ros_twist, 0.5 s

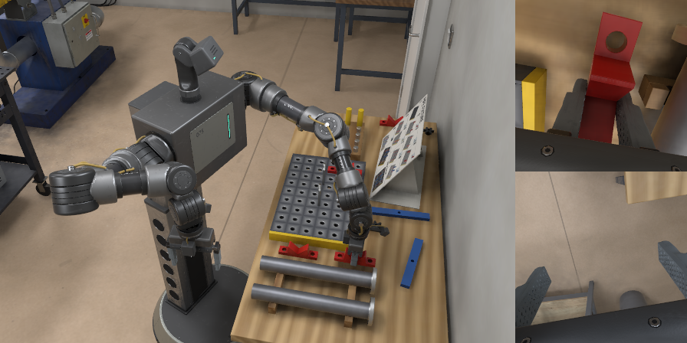R 376 -384 1172, 0 0 -100, 90 45 0, 110. L 632 97 893, 0 0 -100, 35 -94 0, 29. Base. Camera 1069 -999 2238, -47 61 -64, 81 58 -3

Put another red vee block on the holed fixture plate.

right_twist: {linear: {x: 0.000, y: 0.000, z: 0.000}, angular: {x: 0.00, y: 0.00, z: 0.00}}
right_gripper: {position: 0.110}
left_twist: {linear: {x: -0.020, y: 0.015, z: 0.020}, angular: {x: 0.00, y: 0.00, z: 0.00}}
left_gripper: {position: 0.000}
cmd_vel: {linear: {x: 0.000, y: 0.000}, angular: {z: 0.000}}
